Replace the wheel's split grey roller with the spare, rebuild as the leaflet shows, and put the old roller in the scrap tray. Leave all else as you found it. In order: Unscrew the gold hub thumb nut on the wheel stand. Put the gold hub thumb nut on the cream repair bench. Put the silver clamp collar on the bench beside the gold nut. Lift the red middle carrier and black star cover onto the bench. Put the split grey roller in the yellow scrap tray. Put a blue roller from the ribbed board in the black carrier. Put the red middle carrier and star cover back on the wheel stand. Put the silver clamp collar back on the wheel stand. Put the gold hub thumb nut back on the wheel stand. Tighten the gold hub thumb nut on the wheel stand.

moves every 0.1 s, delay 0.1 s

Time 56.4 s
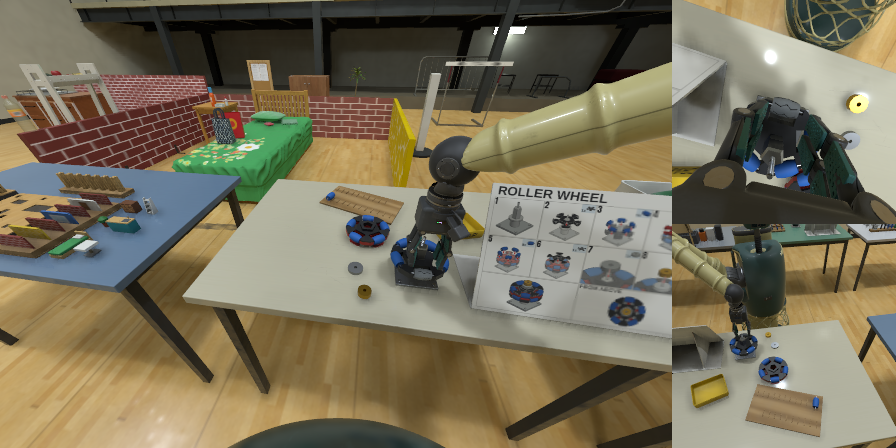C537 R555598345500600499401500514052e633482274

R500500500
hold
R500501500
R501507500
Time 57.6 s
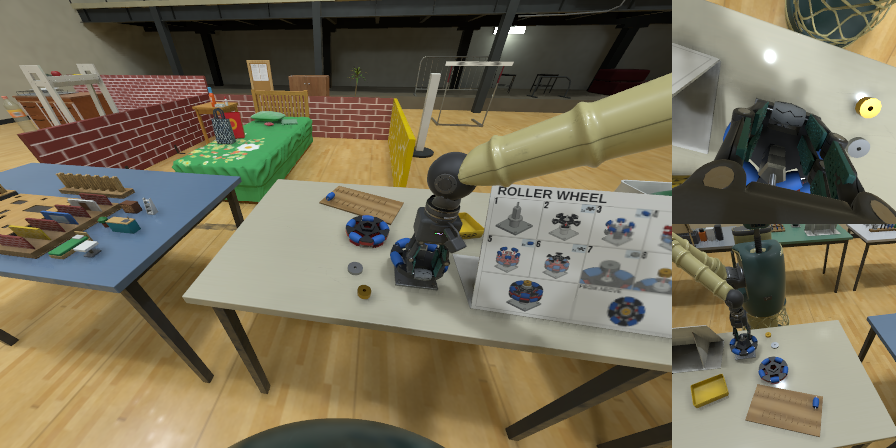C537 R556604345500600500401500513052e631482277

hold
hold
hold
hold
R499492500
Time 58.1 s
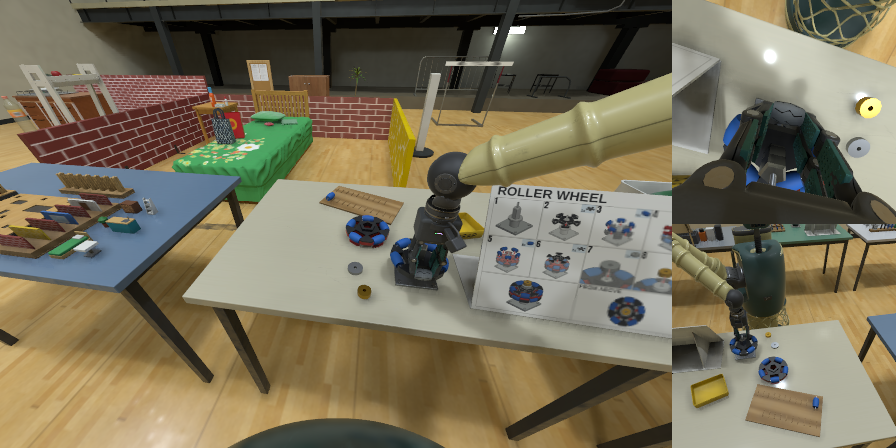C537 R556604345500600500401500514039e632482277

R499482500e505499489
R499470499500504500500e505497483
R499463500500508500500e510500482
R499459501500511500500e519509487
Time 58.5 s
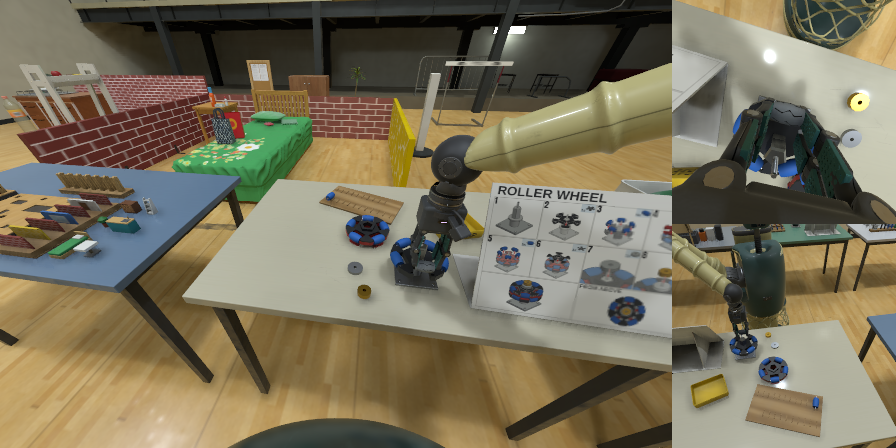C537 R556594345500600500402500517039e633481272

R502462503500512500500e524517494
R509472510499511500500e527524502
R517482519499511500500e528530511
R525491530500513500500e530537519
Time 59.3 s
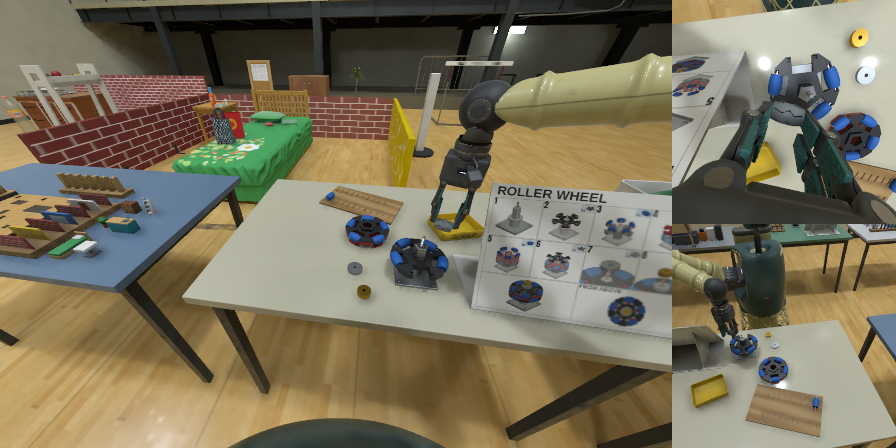C537 R571579363499600499415500553039e652500276

R530519538501516499500e497505515
R529524536501515499500e497507516
R529525535501515499500e498508517
R529525535501516500500
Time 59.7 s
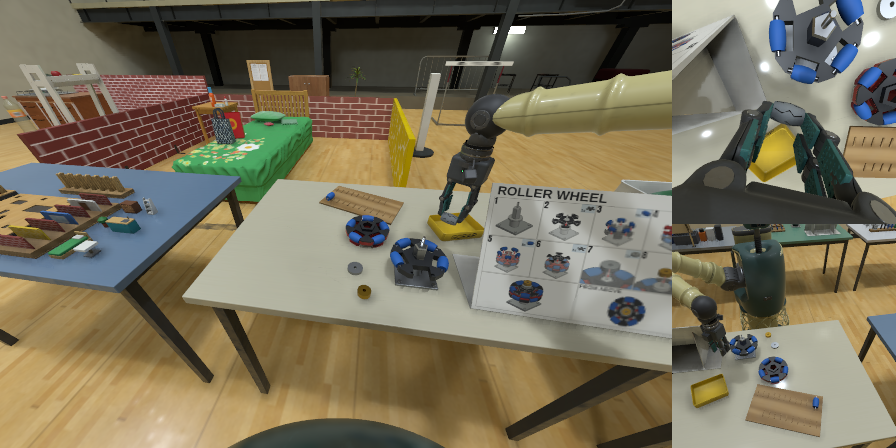C537 R584587379500600499430500571039e651503282

R529526535501516500500
R529526535501515499500e495509520
R528525534500515499500e490505521
R526523531501514500500e488502520
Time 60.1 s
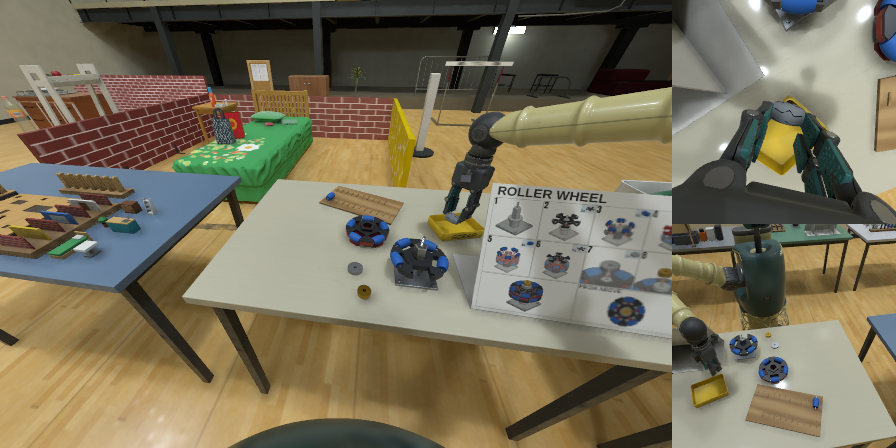C537 R596597394500600499448500585039e649507290

R522520527501512499500e491504518
R515515520501509499500
R509510513501506500500
R504504505
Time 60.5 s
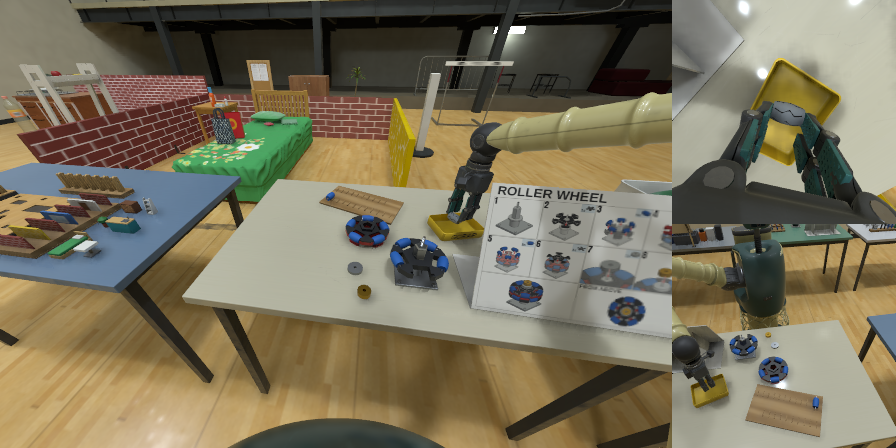C537 R605605405500600499462501593039e645508298

R501500501
hold
hold
R500509500
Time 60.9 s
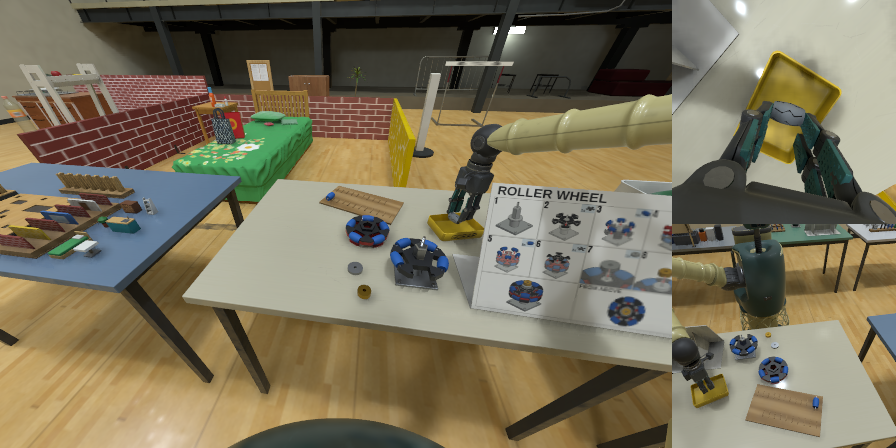C537 R605606406500600500463500593039e645509299

R500517500
R500519500
R499516500e502506505
R499510499e502505503
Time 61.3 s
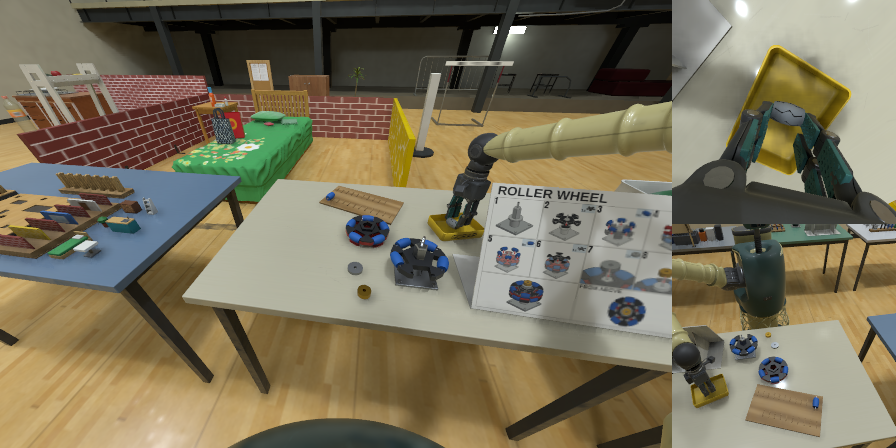C537 R606612406500600500463500593039e645510301

R499506499e501503501
Re500502501
hold
hold
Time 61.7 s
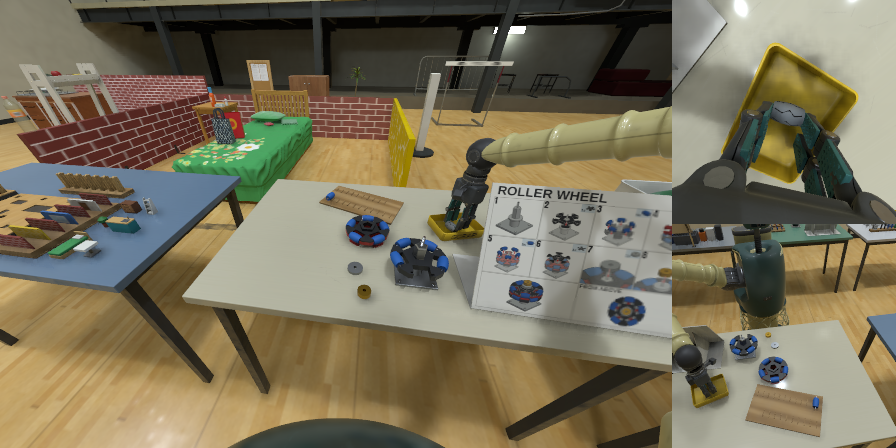C537 R605615406500600500463500593039e645512302

R500500500500500500517
hold
hold
hold
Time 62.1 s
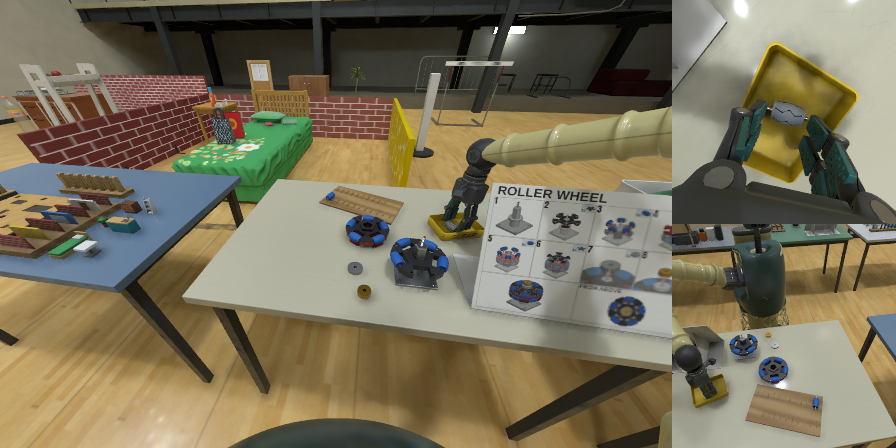C537 R606615406500600500463500593056e645512302

R499494499
R499483499
R493477502500502499500
R483477507500505499500e487489505
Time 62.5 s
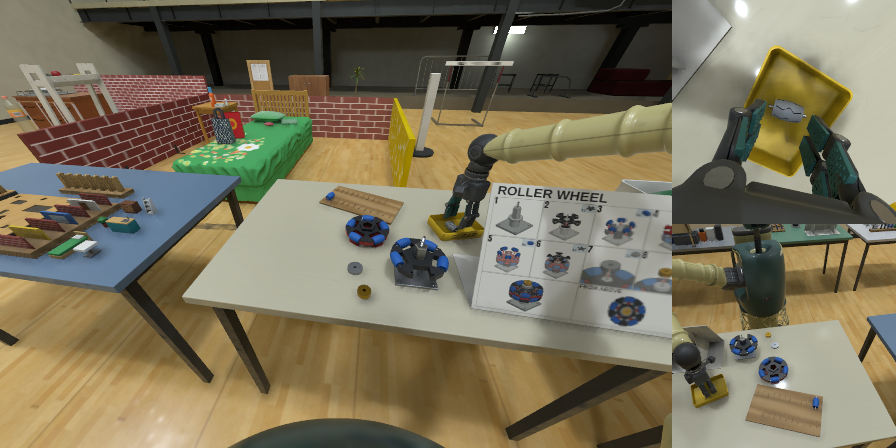C537 R605610406500600500464500593056e645511301

R470484514500508500504e480490515
R461491520500510500500e471491524
R455496522500511500500e465491528
R452498521500511500500e463493528
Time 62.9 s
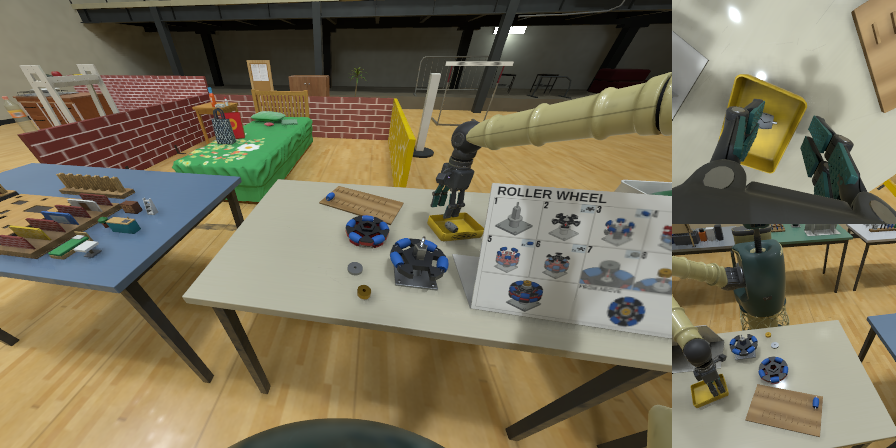C537 R592605412500600500476500597060e636506306

R452497521500511500500e463494527
R453497522500510500500e463496526
R453497523501510500500e462497525
R451498523501511501500e460499524
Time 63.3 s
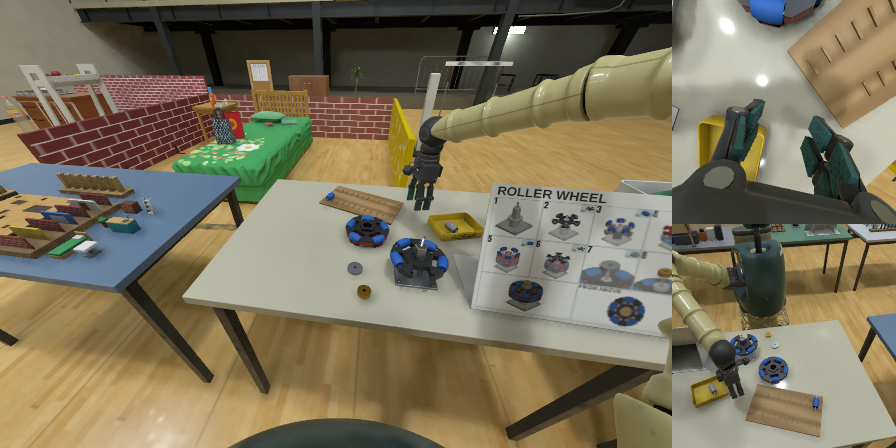C537 R571604421501600499492501600060e620504318

R451497522501511501500e459500524
R451499522500511500500e459503524
R452499522500511500500e459504522
R452499522501511500500e458506521
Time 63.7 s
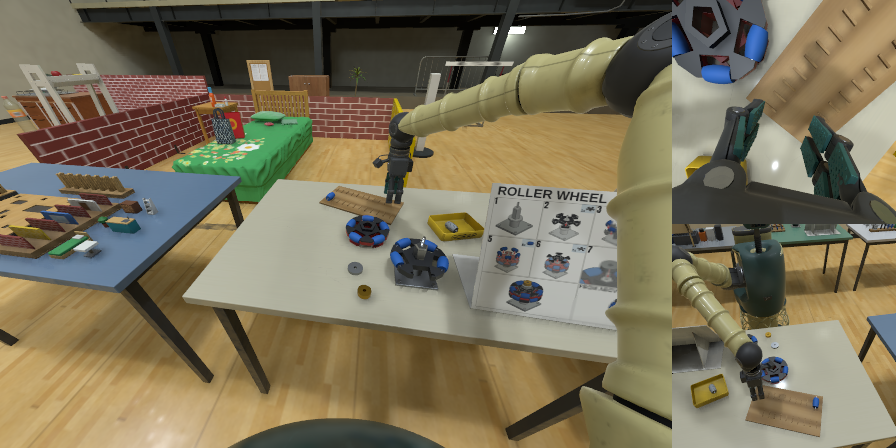C537 R550603431500600499508501600060e602504329

R453498521501510500500e459507519
R453497521501510500500e458508518
R453498523501511500500e457511518
R453499524501511500500e457515519
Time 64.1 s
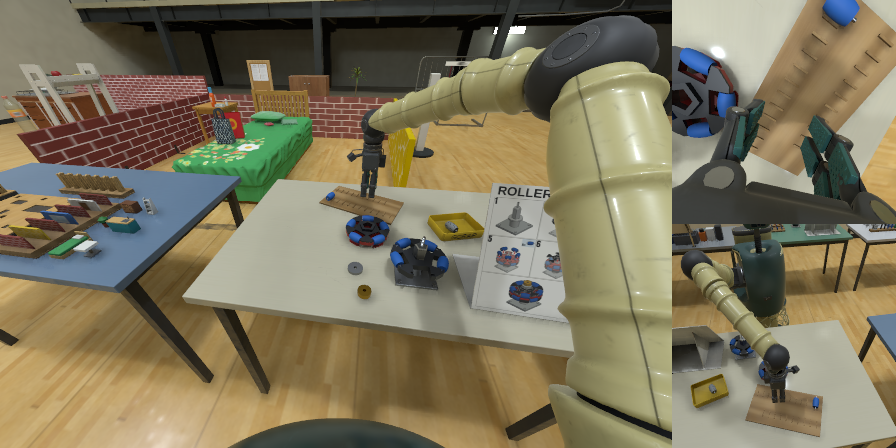C537 R529602440501600500524500597060e583507337

R453500523500510500500e457519518
R453498522500510501500
R456501520501510500500
R462506517501509500500
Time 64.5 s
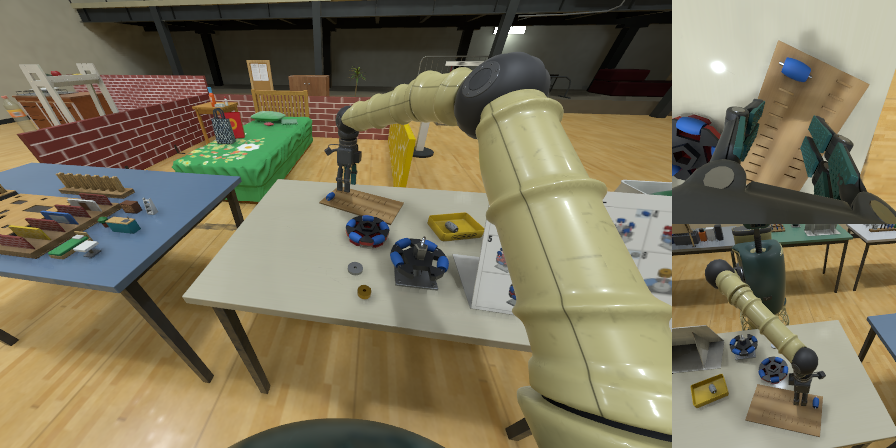C537 R509602450500600499539501592060e563515345

R473512513501507500500
R487515507501504500500
R496511502501502500500
hold
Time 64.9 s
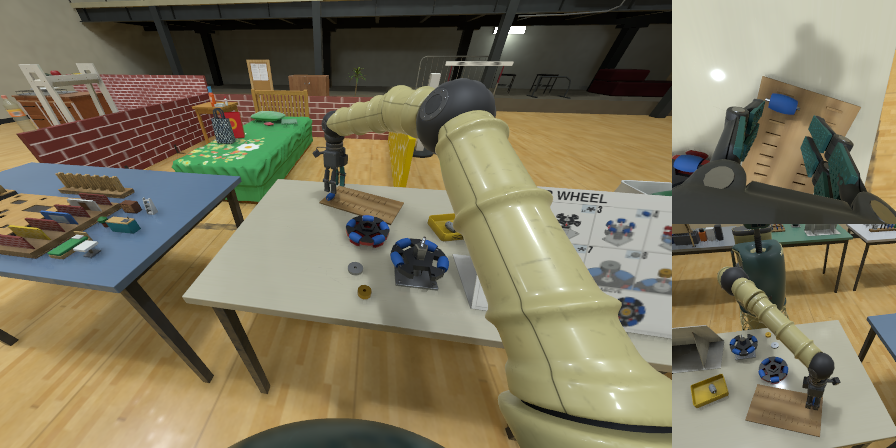C537 R499607454501600499547500588060e551523349

hold
hold
hold
R500500500
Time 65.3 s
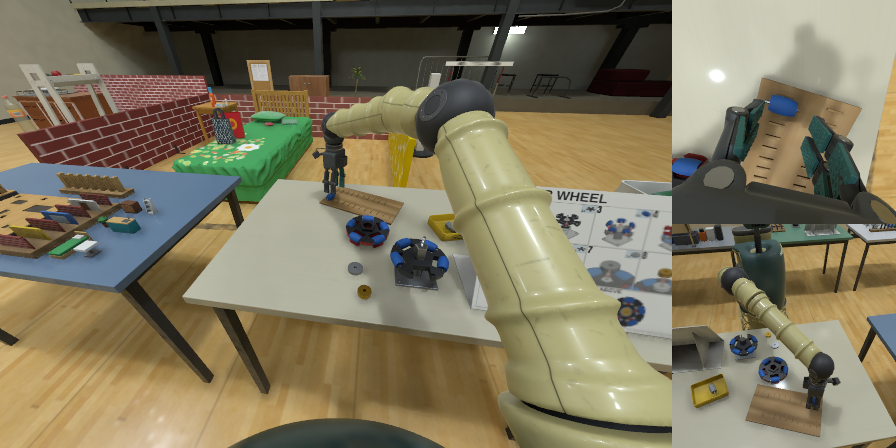C537 R499607454500600500548500588060e550523349

hold
R501500499
R501500499
hold
hold
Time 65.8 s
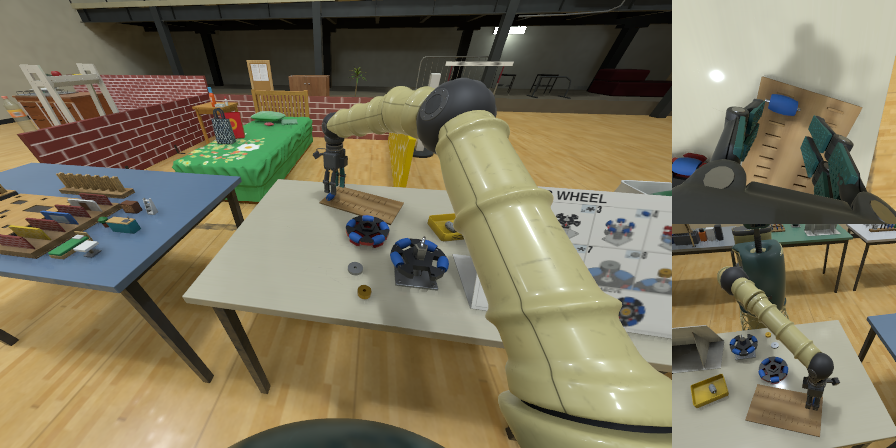C537 R499608454500600500548500588060e551523349

R497506498
R495512496e502504502
R495515497
R498513500
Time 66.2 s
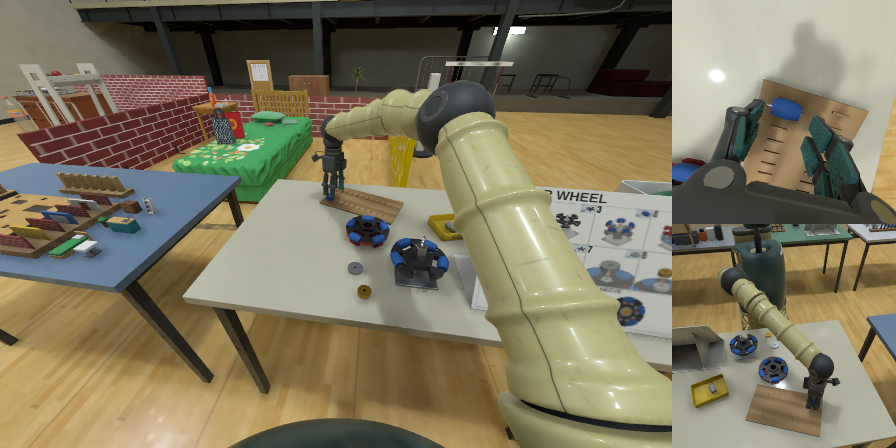C537 R498611453500600500548500588060e551523349

R499509500
R499505500
hold
hold
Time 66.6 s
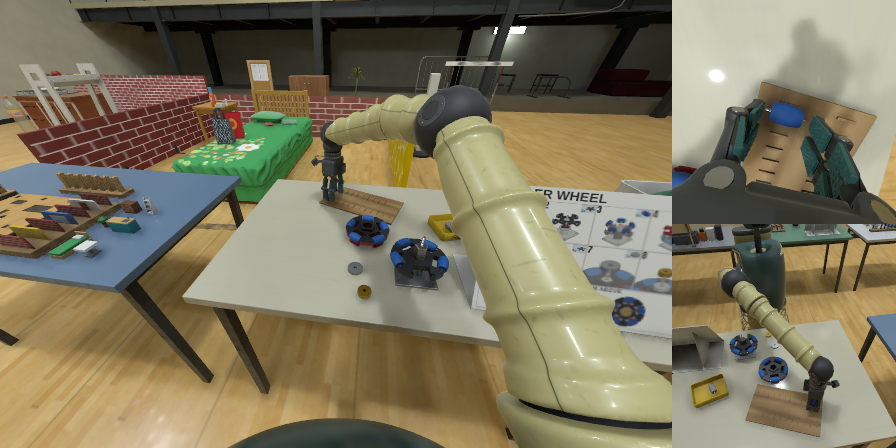C537 R498614453500600500548500588060e551525350

R500500499500501500466
hold
hold
hold
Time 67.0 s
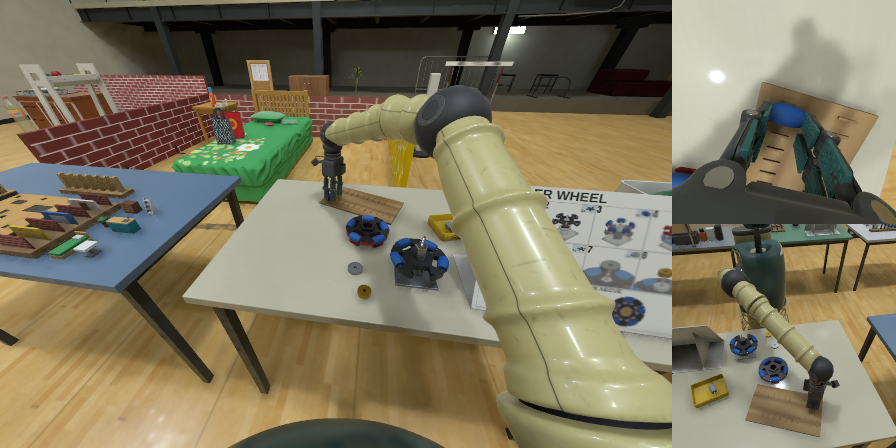C537 R498615453500600500548500587039e551525350

hold
hold
R500491500500499500500
R501482497500498500500
R506476487500492500500
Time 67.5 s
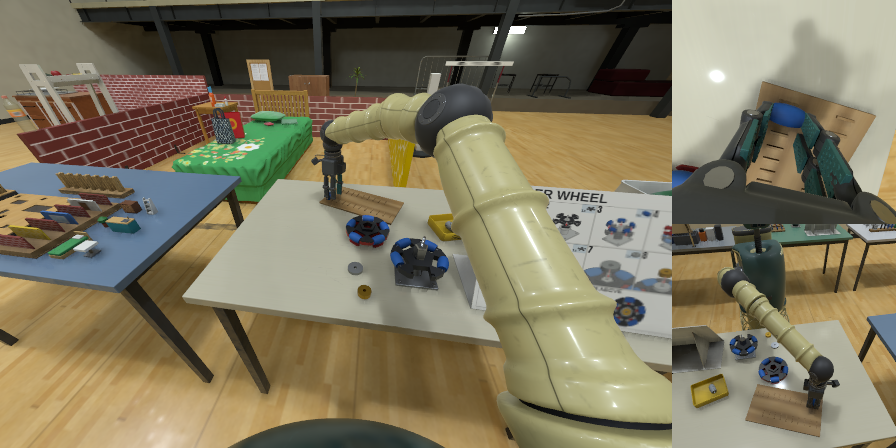C537 R498612453500600500548500588039e551525349

R512475477500487500500
R517478468500484501500e534467481
R520483463499482501500e539469480
R522486460499482500500e538470478
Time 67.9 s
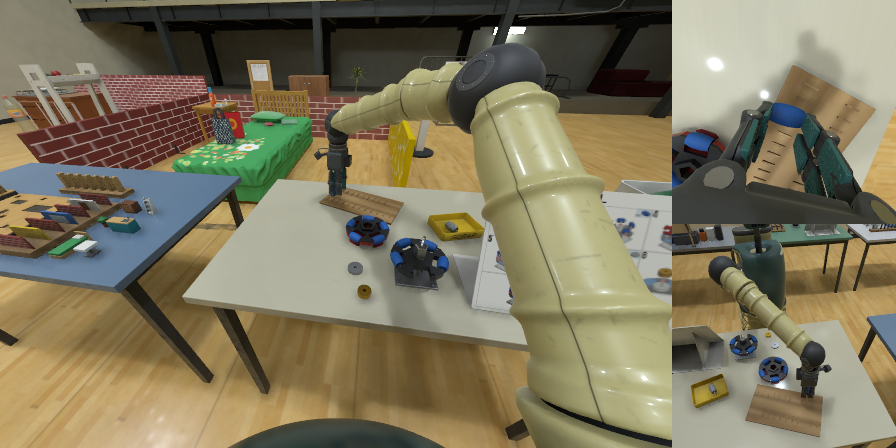C537 R504603442500600501529499596039e560513343

R521486459499482500500e537472477
R521486458499482500500e537475476
R522486459499482500500e537478475
R521487459499482500500e537482475
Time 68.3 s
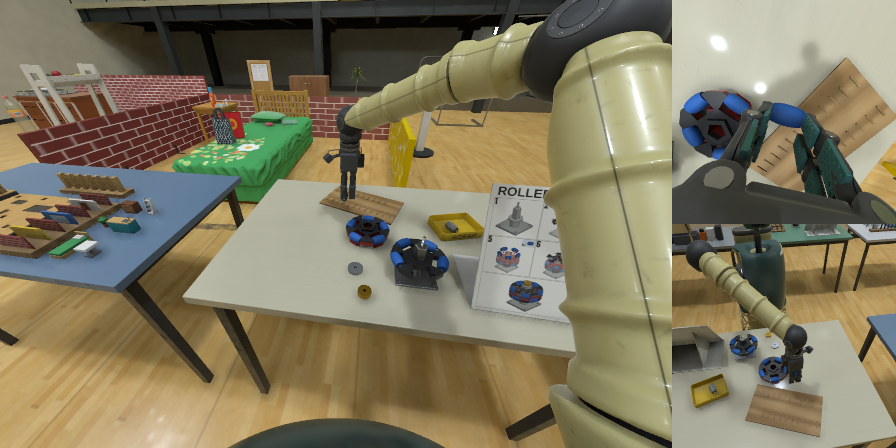C537 R513597425500600501503499600039e576500333

R521487459499482499500e537484475
R520487460499482499500e536486475
R520487461499482500500e535489475
R521487460499481500500e536491474
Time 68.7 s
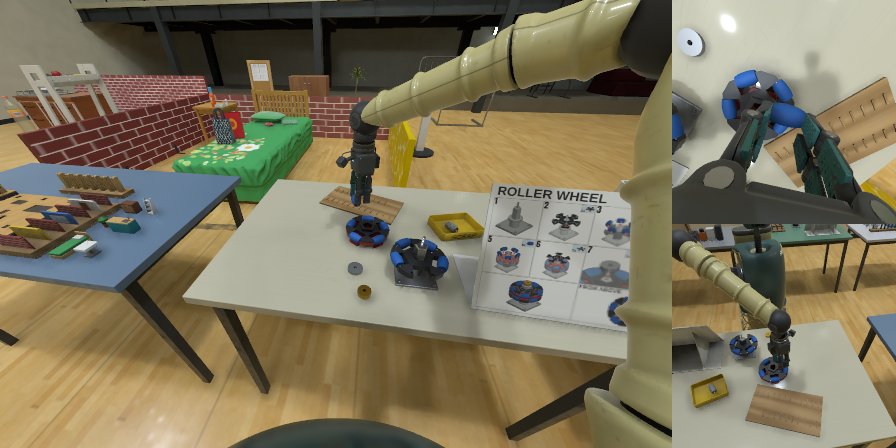C537 R522592408500600501476499597039e592492322

R521486459499482500500e537493473
R521486459499482499500e537495472
R522487459499482499500e536497472
R521487460498482500500e536499472
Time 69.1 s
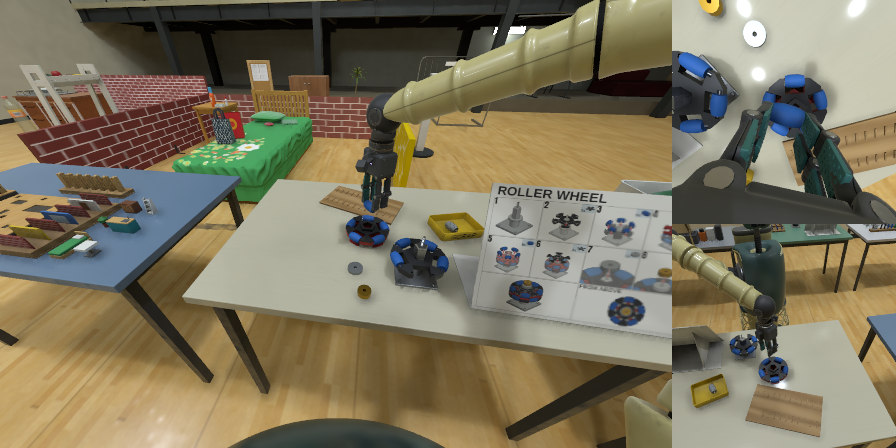C537 R531586390500600501450499587039e609489310

R521487460498482500500e536501472
R521488460499482499500e536504471
R521489459499482499500e536506471
R521492459499482500500e536509471
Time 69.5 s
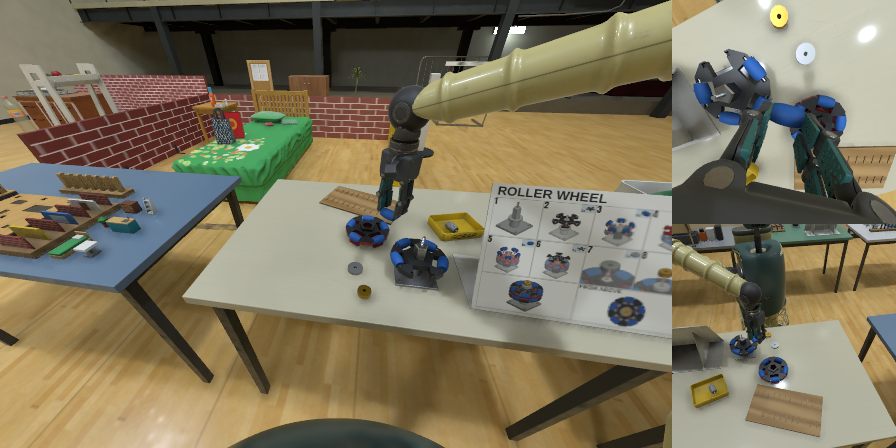C537 R541581373500600501429499570039e625489297

R521495459499482500500e536511471
R522497458499482499500e536515471
R521498459499482499500
R519505463499483500500
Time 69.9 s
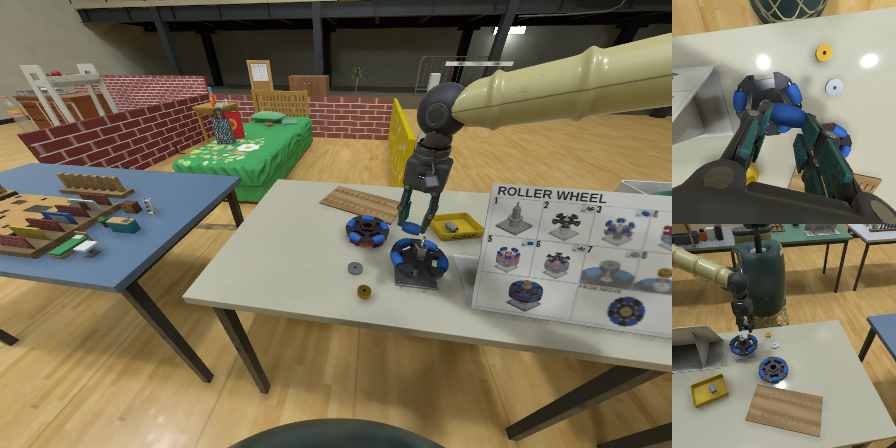C537 R550579355500600501412500548039e641494284

R516513470499484500500
R510524482499485499500e518519498
R504532493499486499500e510518510
R500535499499487500500e505515514
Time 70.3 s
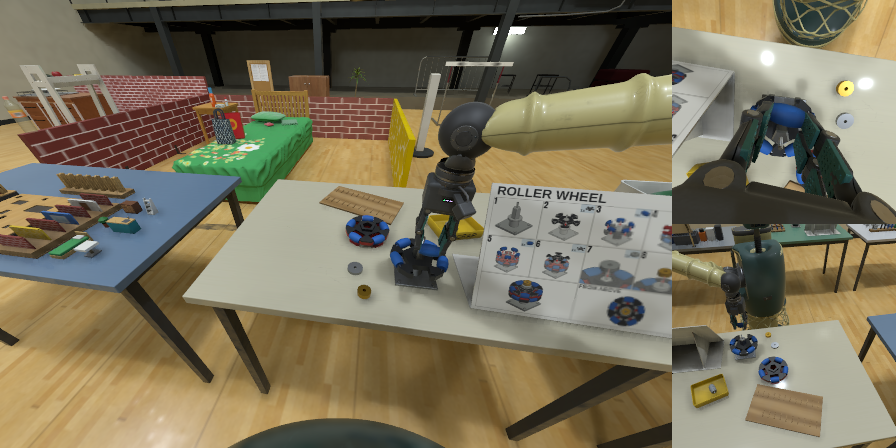C537 R556586344500600501403500526039e652502277

R500531500499489500500e504512513
R501521500500494500500
R500512500
R499505499
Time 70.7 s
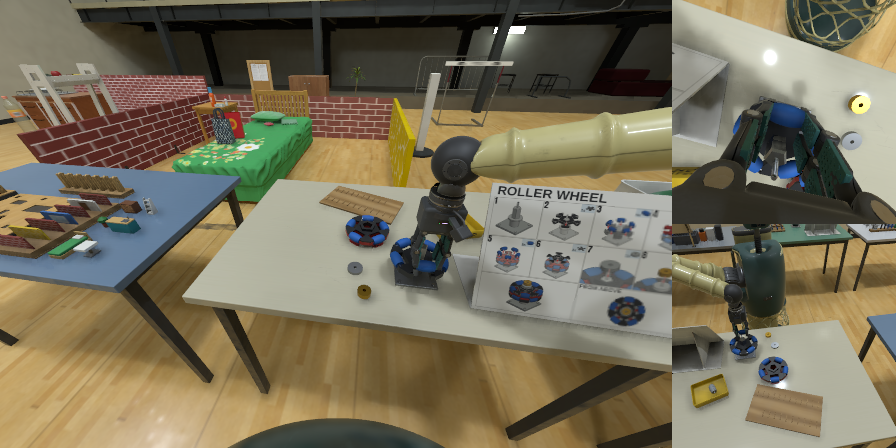C537 R556598344500600500401500514039e654507282

hold
hold
hold
R500501500
R499503500
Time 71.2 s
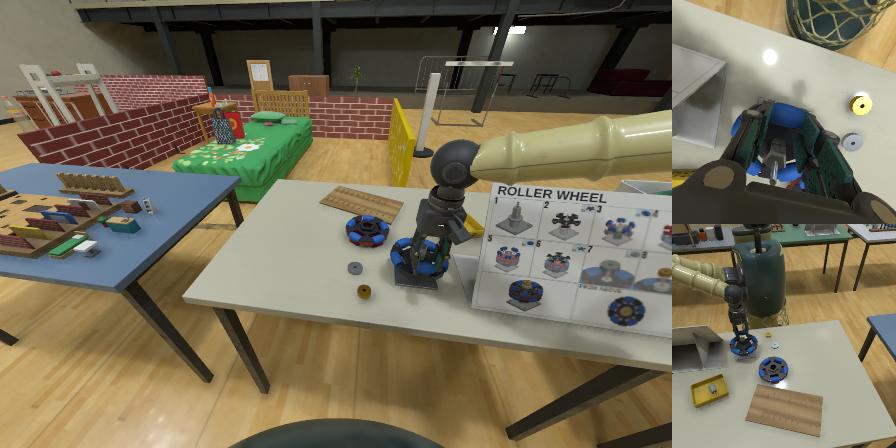C537 R556598344500600500401500514039e654507283

R499505501500499500500
R499506501
R499506500
R499505500
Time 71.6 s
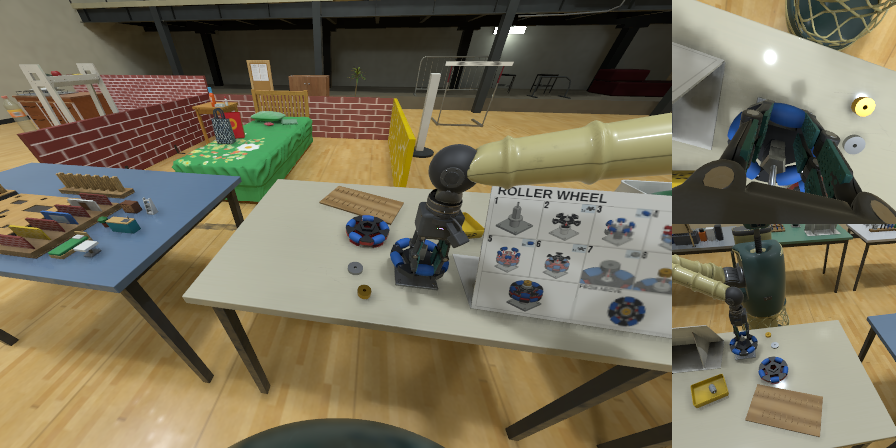C537 R556601344500600500401500513039e653507284

R499505500
R499505500
R500505500
R500505500
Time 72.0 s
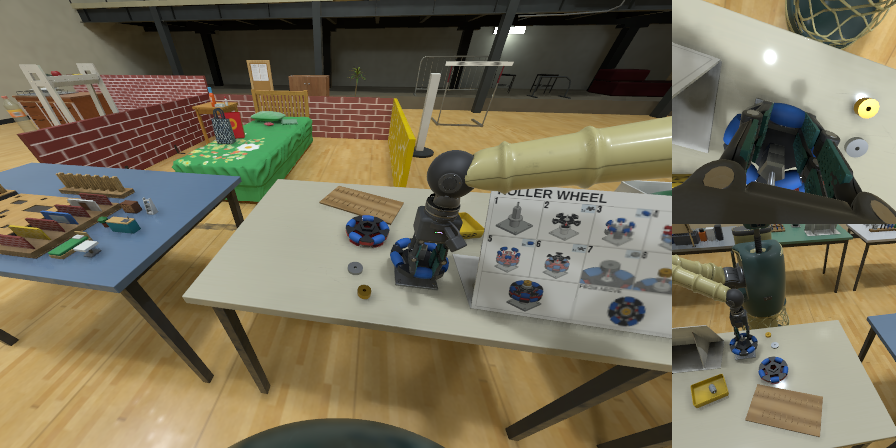C537 R556603345500600500401500513039e653507285

R500504500
R500502500
R500500500
hold
hold
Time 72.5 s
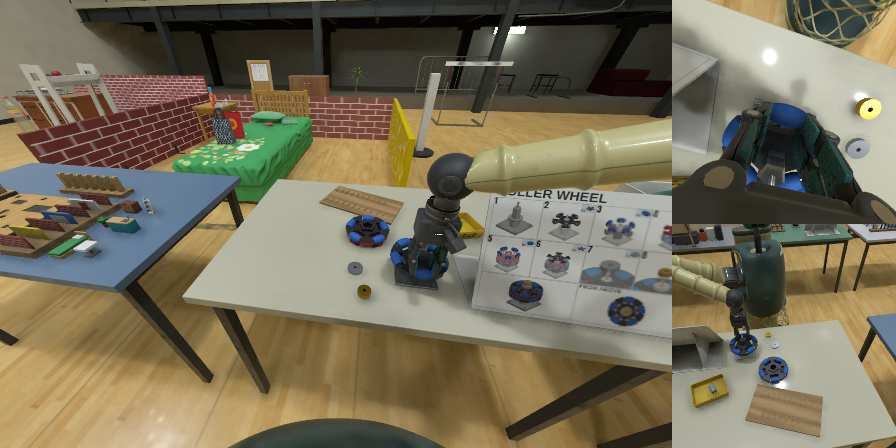C537 R556604344500600500401500513039e653508285

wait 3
R500500500500500500515
R500500500500500500513
hold
hold
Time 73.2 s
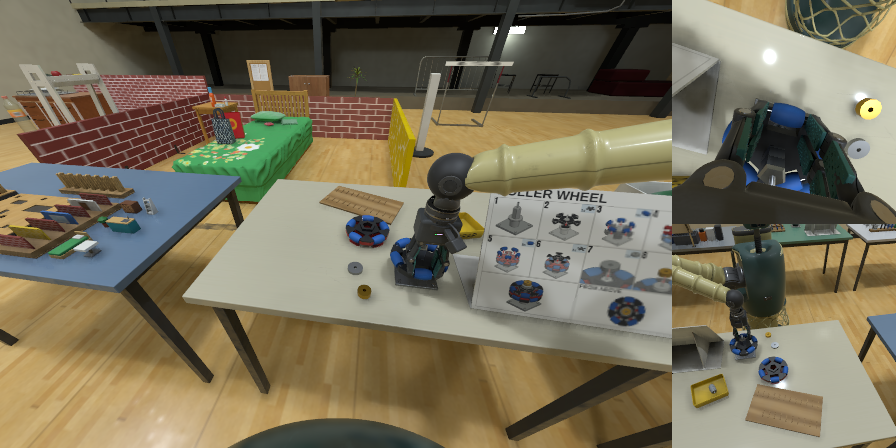C537 R556604344500600500401500513054e653508285

R499495500
R500485500
R501473499499499500500
R500463498495497500500e500494491
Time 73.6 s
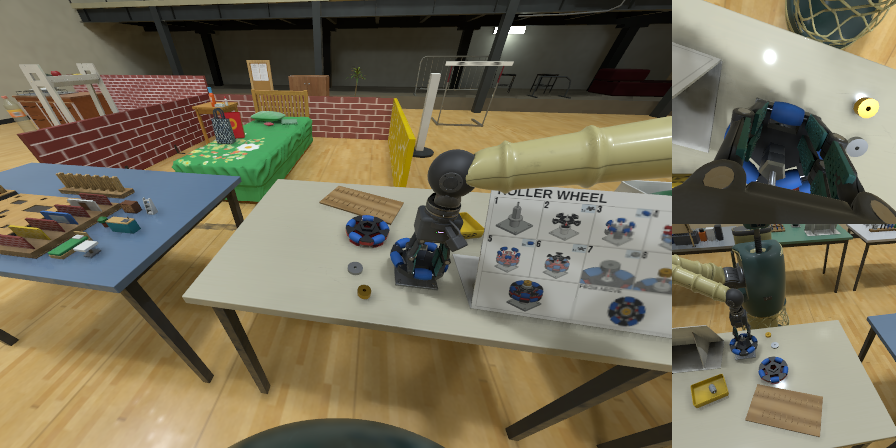C537 R556601344500600500401500513052e653507284

R497462502493496500540e495493499
R493469512493496500540e487490510
R486480523493496499540e477488523
R478490534492496499540e466489539
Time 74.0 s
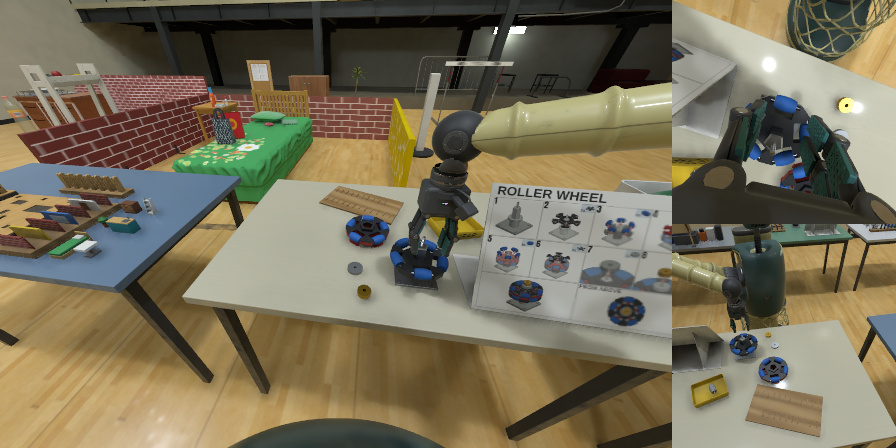C537 R555587346500600492400501508064e651504283

R473497542490495500525e460493548
R472500544490495500500e458497550
R473504543491495500500e459503548
R474511542491495500500e460508548
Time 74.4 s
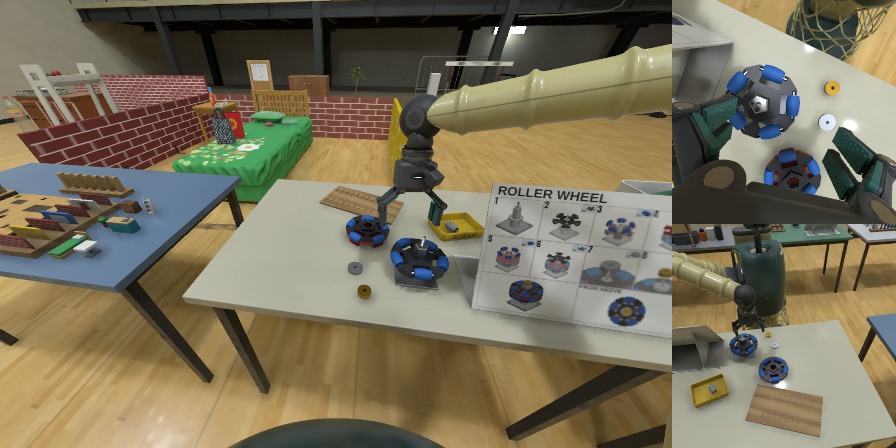C537 R545584363502598478400502501112e635500301

R476519541491495500500e461514548
R479527539492495500500e464520545
R480531535492495500500e465525544
R479533533491494500500
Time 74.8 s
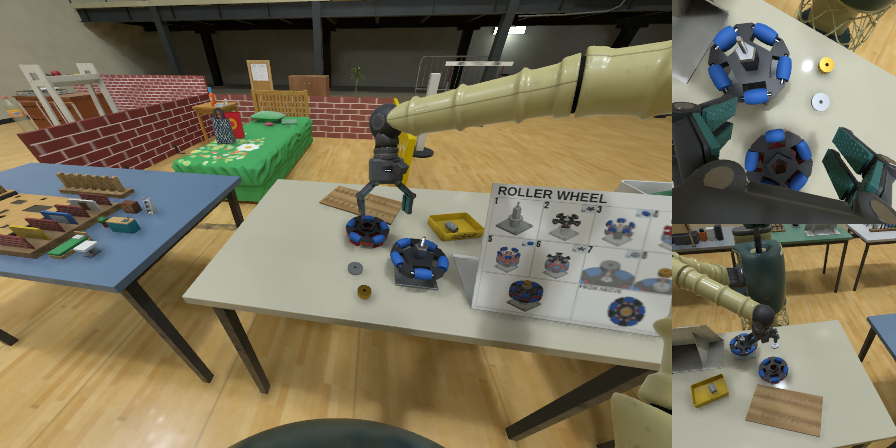C537 R534591380504594465400502493112e617506322

R480534531492495500500
R483534525493496500500
R490530516494497500500
R495524508497498500500e490519515
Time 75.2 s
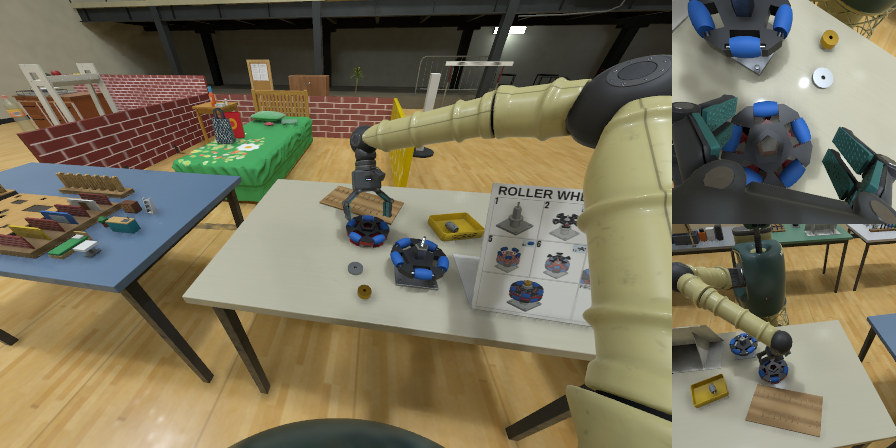C537 R526605393508588453401501485112e602517338

R499515502499499500500
R500506500
hold
hold
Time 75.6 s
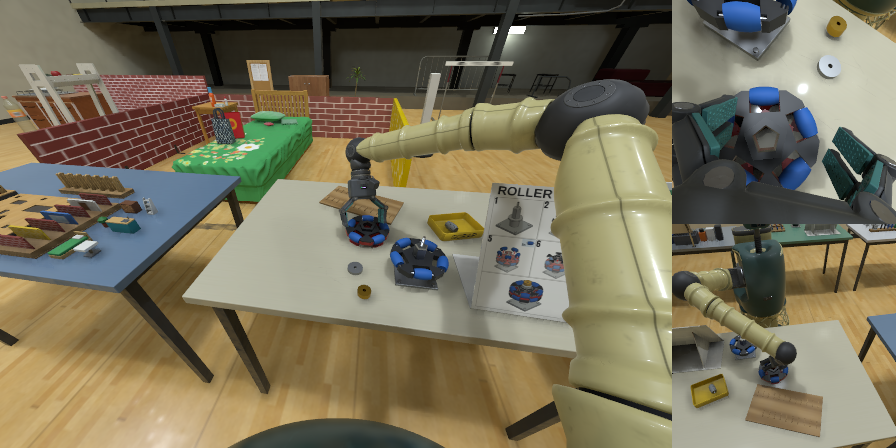C537 R524612395509586450401500483112e599523342

hold
R499505500500499500500
R498511501500498500500
R498513501
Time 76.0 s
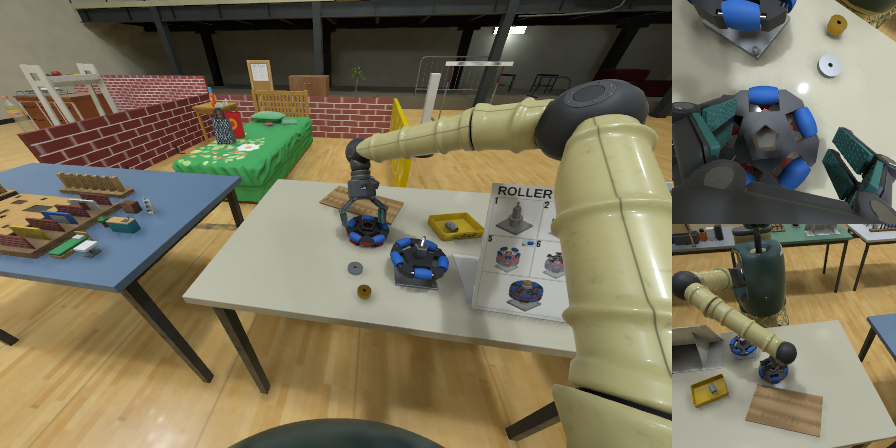C537 R524613395509587451402500482112e598523342

R499511500
R500507499
R499504500
R499502500
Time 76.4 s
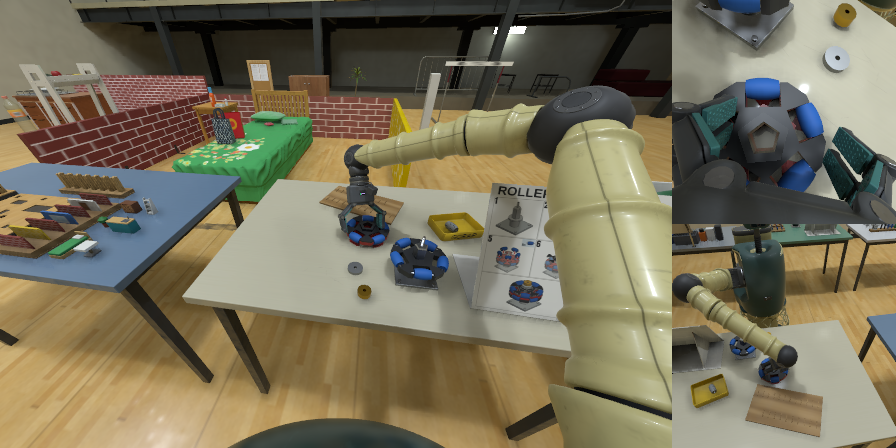C537 R524618395510586451402500481112e597525344

hold
hold
R500500500500500501476
hold
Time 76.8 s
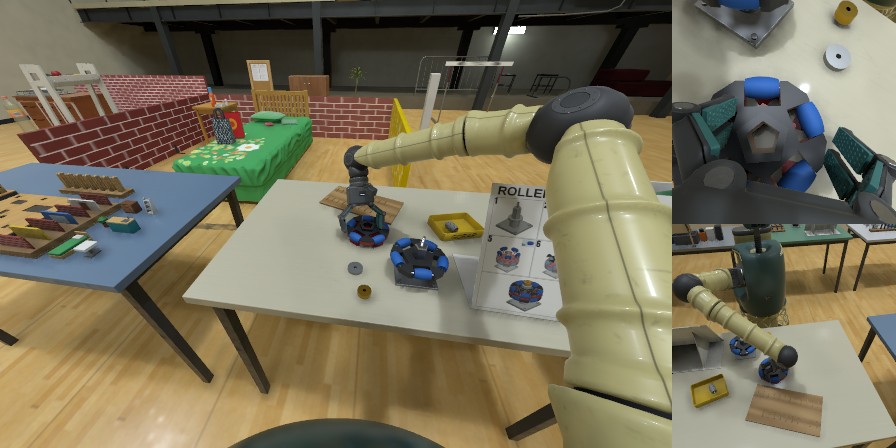C537 R524618396510587451402500481112e597525344

hold
R499502499
hold
hold
R499494499
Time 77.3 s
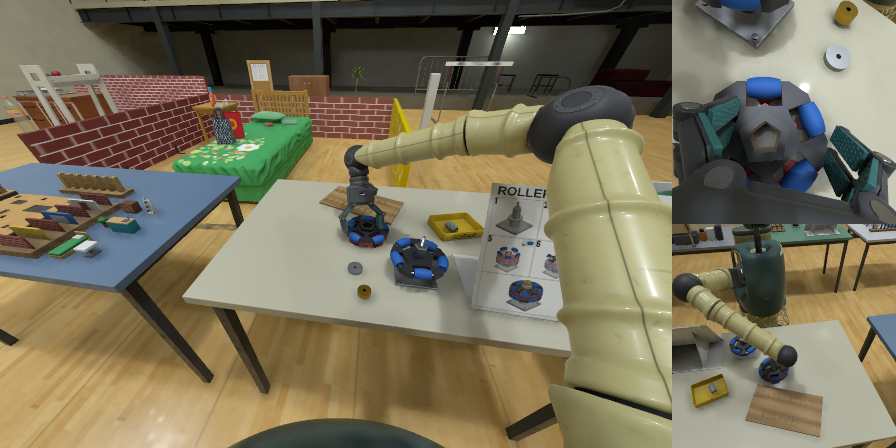C537 R524618396509587451402500481108e597525344

R500485498e503495496
R503470495e506487491
R505459492e509481487
R508453487e512477482
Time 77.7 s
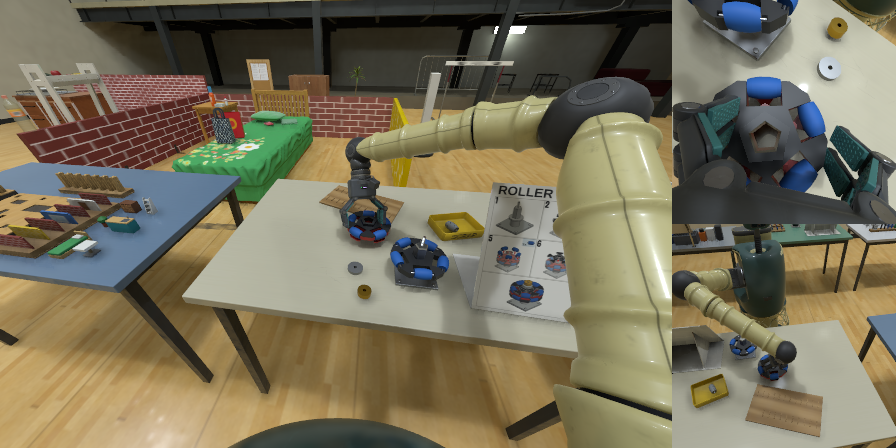C537 R524609394509587451402499481108e599522341

R511453482e515476479
R515454476e520477475
R519458472e524478473
R524465467e529481470
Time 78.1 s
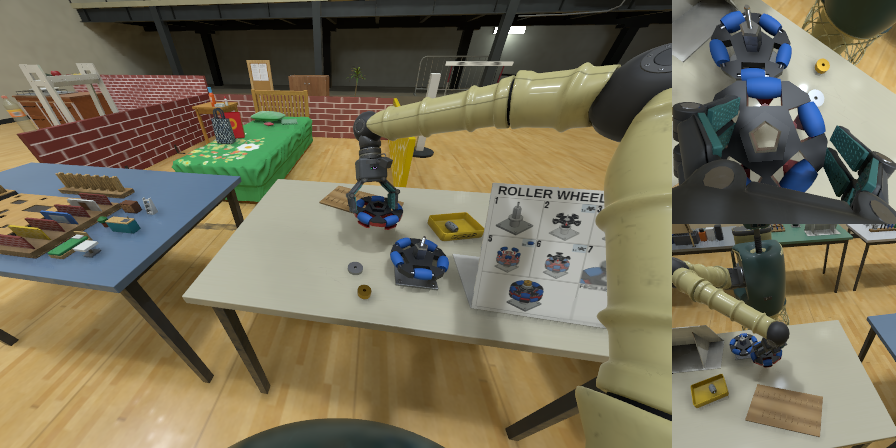C537 R530590386509587451402499481108e606512332

R526474463e533485469
R528485460e536491469
R528494458e536495469
R529499457e536499468
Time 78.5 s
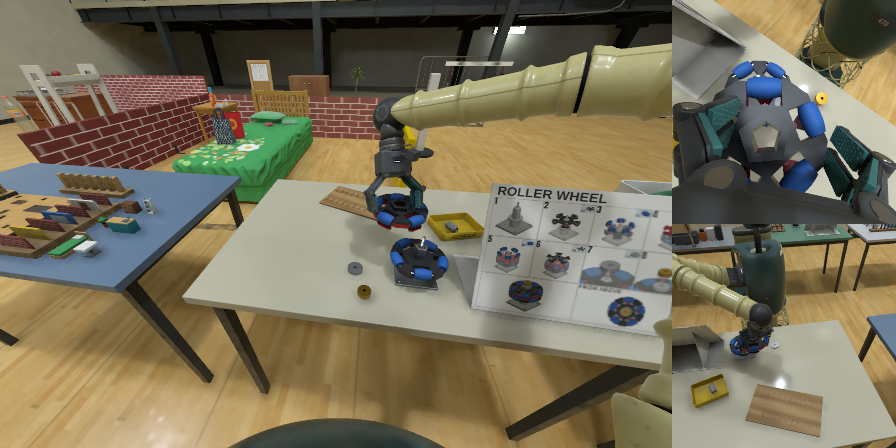C537 R542582370509587451402499481108e621506319

R527502459e534502470
R521510468e527505479
R513517480e517507490
R506519490e508507499
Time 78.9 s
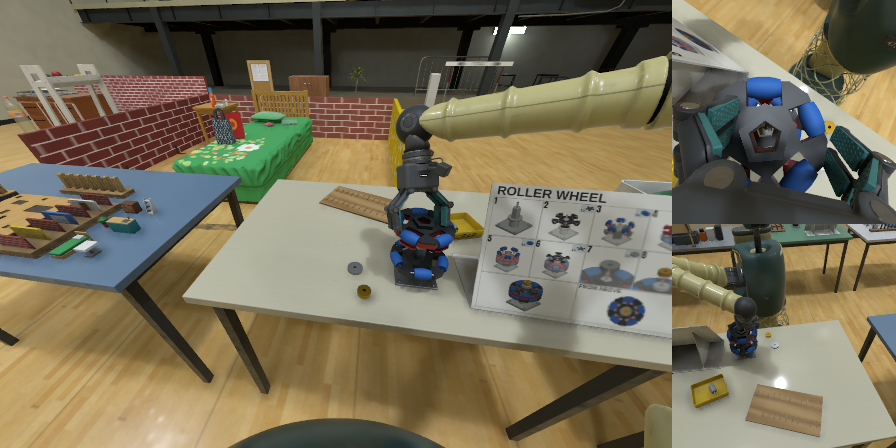C537 R552585355509587451402499481108e636507307

R501516497e502506503
R499509499
hold
hold
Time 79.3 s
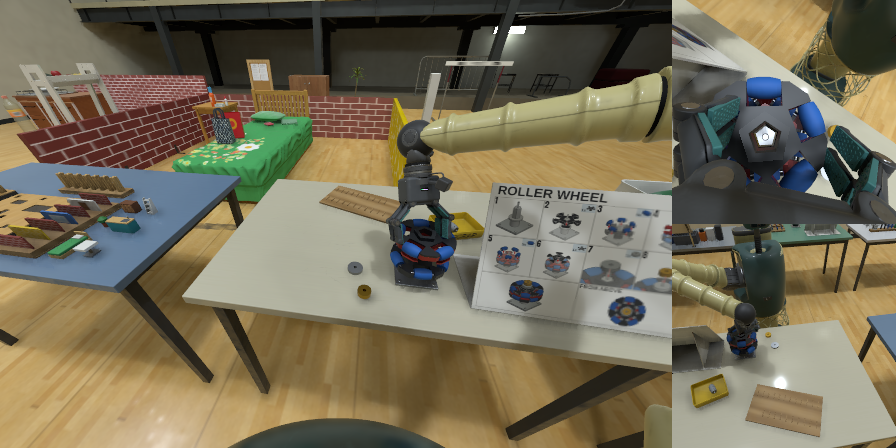C537 R553591353509586451402499481108e638509307

hold
hold
R500501500
R500505500
R500508501
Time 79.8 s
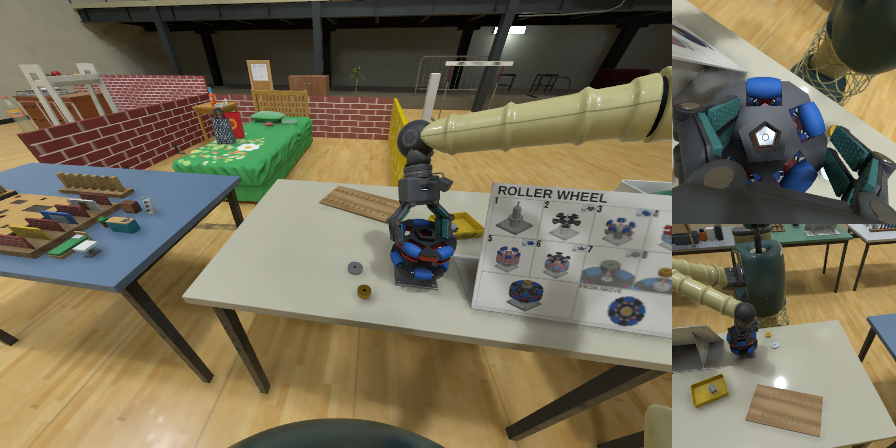C537 R553591353509587451402499481108e638509307

R500510501500500499500
R500512501
R500514501
R500513501
